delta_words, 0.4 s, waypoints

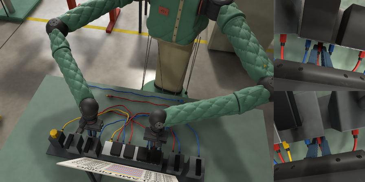R -230 1074 522, -4 97 -24, -98 0 20, 12. L 87 1074 459, -5 97 -24, -98 0 21, 12. Base. Camera 1991, 0 79 61, 100 0 0

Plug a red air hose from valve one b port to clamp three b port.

R left 2 near 8 tipaway 0 close 12 L left 2 near 8 tipaway 0 close 5 B500500500
